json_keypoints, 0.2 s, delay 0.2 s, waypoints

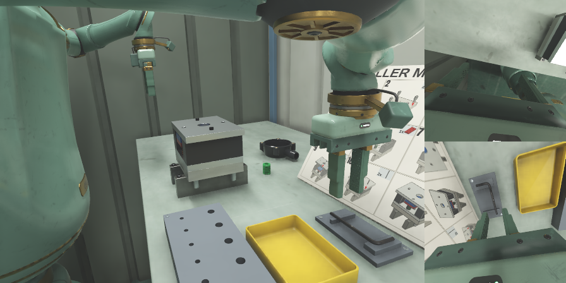R 572 -176 87, 0 0 -100, -100 0 0, 30. L 315 371 232, 0 0 -100, 0 -100 0, 110. Base. Camera 265 -479 287, 26 92 -27, 95 -29 -7
{"right": {"points": [572.5, -175.9, 207.0, 597.5, -176.1, 87.0, 547.4, -176.3, 87.0]}, "left": {"points": [315.5, 371.3, 352.0, 315.4, 306.3, 232.0, 315.3, 436.3, 232.0]}, "base": [0.0, 0.0, 0.000]}

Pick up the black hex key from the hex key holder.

{"right": {"points": [572.8, -174.8, 192.4, 595.7, -175.0, 72.5, 550.6, -175.2, 72.4]}, "left": {"points": [315.4, 371.4, 352.0, 315.4, 306.4, 232.0, 315.3, 436.4, 232.0]}, "base": [-0.2, -0.4, 0.000]}
